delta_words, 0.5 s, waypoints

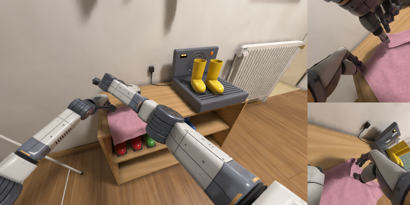R -115 373 524, 9 98 15, 43 -18 88, 27, tips 15 26 125, 23 68 126, 6 68 125, -10 40 66, -21 40 59. L -244 402 496, -2 92 39, 1 39 -92, 0, tips 14 -44 124, 24 -46 124, 6 -50 126, -10 -43 56, -22 -42 51. Head -19 36. Camera 430, 0 59 81, 100 0 0

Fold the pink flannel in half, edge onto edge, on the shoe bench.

R down 10 near 8 cw 1 open 1t500500500i500500500m500500500r500500500l500500500 L right 0 tipaway 0t505469484i495514493m498516490r500500500l500500500
